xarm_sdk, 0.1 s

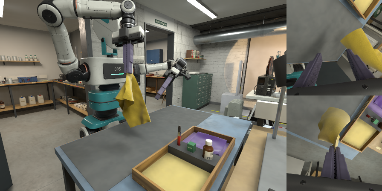R 456 -169 349, 20 -21 -96, 92 39 11, 2. L 429 68 210, -8 -74 -67, 66 -55 52, 64. Base. Camera 892 -532 364, -68 70 -20, 72 70 -1
right.set_servo_cartesian([455.9, -169.3, 349.5, 173.4, 15.7, 111.1])
right.set_gripper_position(15)
left.set_servo_cartesian([428.7, 68.0, 209.6, 142.3, 32.1, 28.0])
left.set_gripper_position(424)
base.move(0.0, 0.0, 0.0)

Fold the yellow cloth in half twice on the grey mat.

right.set_servo_cartesian([456.0, -170.5, 350.2, 173.8, 19.4, 112.4])
right.set_gripper_position(24)
left.set_servo_cartesian([431.4, 64.3, 198.2, 140.8, 39.1, 30.2])
base.move(-0.1, 0.0, 0.0)
